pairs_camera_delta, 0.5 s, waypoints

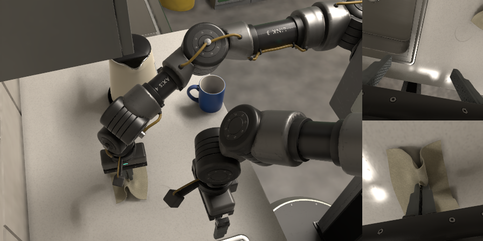R -146 152 1048, -1 59 81, -97 18 -14, 2. L 59 180 794, 0 59 81, -29 -78 56, 110. Camera 953, 0 -59 -81

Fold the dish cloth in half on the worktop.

R: position x=+3 y=-12 z=-11 rotation rx=-2.0 ry=-8.1 rz=+5.9 grip=-2 | L: position x=-1 y=+0 z=+0
